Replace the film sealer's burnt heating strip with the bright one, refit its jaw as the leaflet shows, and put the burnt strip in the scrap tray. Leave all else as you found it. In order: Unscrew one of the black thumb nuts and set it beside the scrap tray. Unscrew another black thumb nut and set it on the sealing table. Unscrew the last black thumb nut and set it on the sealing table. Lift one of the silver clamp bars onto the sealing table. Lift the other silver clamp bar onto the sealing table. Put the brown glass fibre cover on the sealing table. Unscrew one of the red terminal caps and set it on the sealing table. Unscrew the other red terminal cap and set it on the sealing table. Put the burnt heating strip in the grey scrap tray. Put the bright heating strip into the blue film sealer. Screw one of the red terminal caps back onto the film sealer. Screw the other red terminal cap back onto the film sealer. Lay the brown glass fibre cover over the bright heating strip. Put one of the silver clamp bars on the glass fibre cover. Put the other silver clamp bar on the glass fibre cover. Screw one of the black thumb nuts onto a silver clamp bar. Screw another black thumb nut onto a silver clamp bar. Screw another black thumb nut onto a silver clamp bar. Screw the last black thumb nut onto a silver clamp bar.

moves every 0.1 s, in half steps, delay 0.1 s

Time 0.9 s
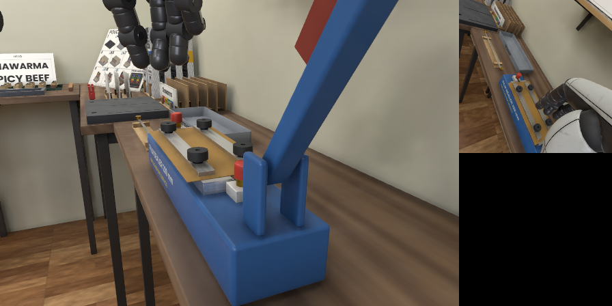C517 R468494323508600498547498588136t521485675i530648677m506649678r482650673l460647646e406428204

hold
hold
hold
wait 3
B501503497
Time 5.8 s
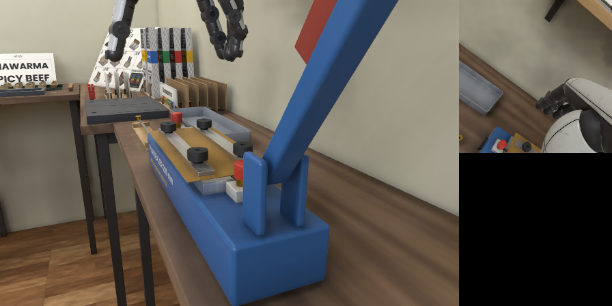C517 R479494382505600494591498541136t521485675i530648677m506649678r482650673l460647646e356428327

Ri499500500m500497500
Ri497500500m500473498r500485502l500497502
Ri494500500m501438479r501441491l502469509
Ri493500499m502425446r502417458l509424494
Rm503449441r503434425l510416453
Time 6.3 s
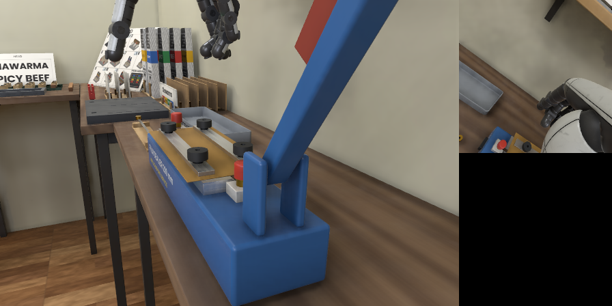C517 R479494382505600494591498541117t521484675i525648677m506597664r483603669l462623654e356428327

Rm502480460r502472437l506450436
Rm501496486l501489454
Rm500499491r501500493l500502481
Ri500501500r500500498l501501494
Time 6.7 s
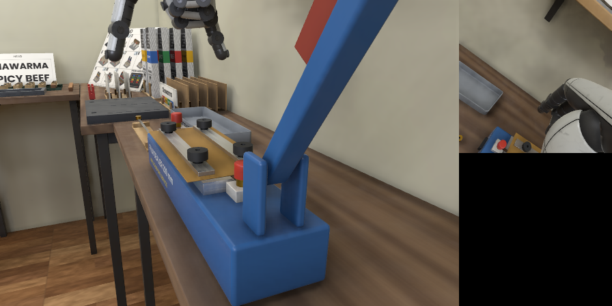C517 R479493382505600494591498541097t521484675i522643678m509562612r485557596l469554590e356428326

R500502498t500506501i500496500l501501496
R499504494t500511501i500490500
R498510489t500514501i500488500
R495516485t500513500i500489500
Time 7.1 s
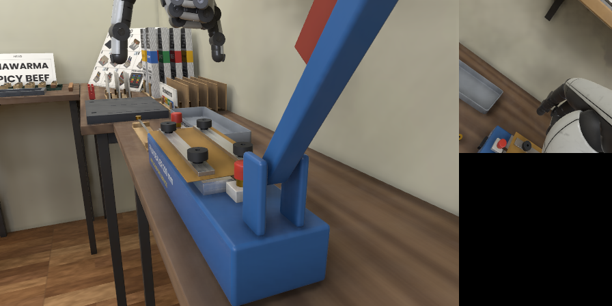C517 R479494382505600494591498541083t522494677i522635678m509562606r486557594l470556585e356428327

R493520482t500512500i500488500
R490522478500502500500t500512500i500488500
R488524475t500512500i500489500
R491524474t500511500i500488500
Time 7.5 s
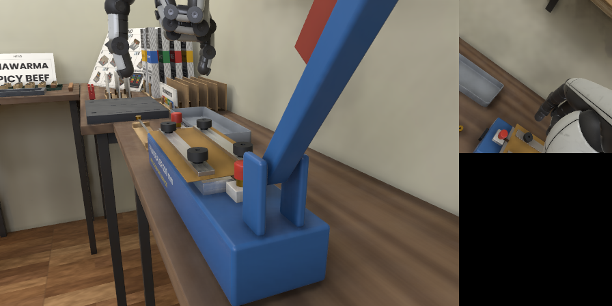C517 R477499378505600494592498540059t522510677i522619678m509562606r486557594l470556585e354428326

R493524474t500510500i500488500
R494522479t500510500i500488500
R495516483500502500500t500510500i500495500
R496512487t500510500i500495500
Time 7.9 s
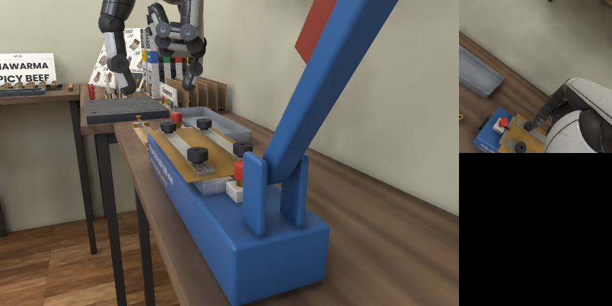C517 R475504373505600494592498540038t522523677i522604678m509562606r486557594l470556585e351429327

R499506494t500503500i500493499m500500499r500501499
Rt501516497i502478495m500500496r500501496l500500497
R500500498t500502500i499500500m500501500r501500500l501500500
Rt500511498i500494499m500500499r500500499l501500499
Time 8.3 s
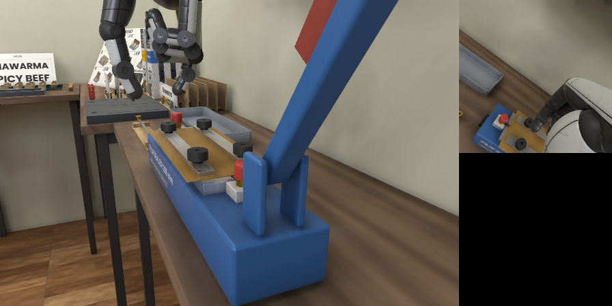C517 R475505372505600494592498539017t522537675i523589676m509562603r486557592l470556583e350429327

Rt499495501i498511502m500500502r500500502l500500502
Ri499507501
R500500500
R498504500
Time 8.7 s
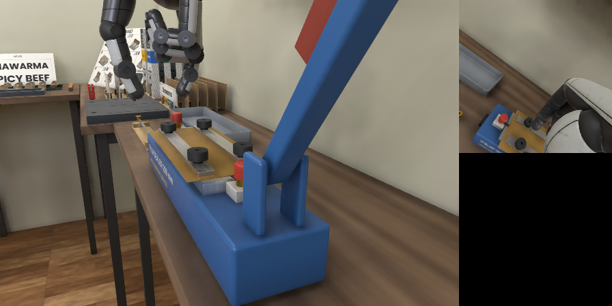C517 R475505372505600494592498539026t521534676i522600678m509562605r486557594l469556585e350429327

R498510500
R498512500
R500510502
R500510502
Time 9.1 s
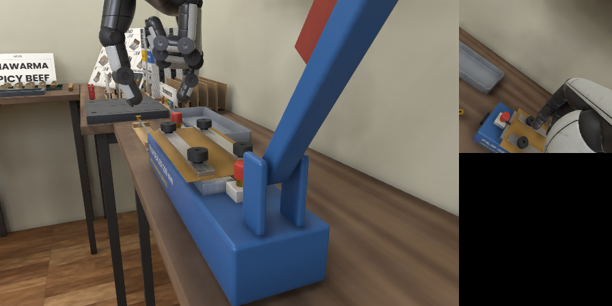C517 R475508372504600494592498539027t521533676i522601678m509562605r486557594l469556585e351429327

R500510502
R498510502
R498510500
R498510500
